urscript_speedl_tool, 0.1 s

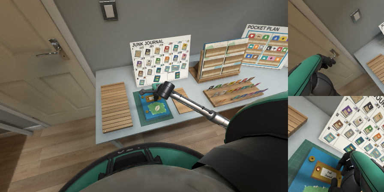R 71 544 369, 0 100 0, -10 0 100, 11, tips 18 28 106, 17 65 108, 6 43 73, -10 39 64, -21 39 58. L -363 72 242, 0 100 0, 25 0 -97, 96, tips 15 12 123, 21 -106 124, 4 -106 125, -13 -107 122, -28 -104 102. Base. Head -14 54. Camera 580, 1 83 56, 100 -1 0

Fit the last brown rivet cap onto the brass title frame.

speedl(in_tool([-0.102, -0.013, -0.015, -0.02, 0.02, 0.69]), a=5) # right
rq_move(225) # right
set_thumb([0.000, 0.000, 0.000]) # right
set_index([0.000, 0.000, 0.000]) # right
set_middle([0.000, 0.000, 0.000]) # right
set_ring([0.001, 0.009, 0.005]) # right
set_little([0.000, 0.000, 0.000]) # right
speedl(in_tool([0.000, 0.000, 0.000, 0.00, 0.00, 0.00]), a=5) # left
rq_move(0) # left
set_thumb([0.000, 0.000, 0.000]) # left
set_index([0.000, 0.000, 0.000]) # left
set_middle([0.000, 0.000, 0.000]) # left
set_ring([0.000, 0.000, 0.000]) # left
set_little([0.000, 0.000, 0.000]) # left
set_base([0.000, 0.000, 0.00])
set_head([0.00, 0.00])
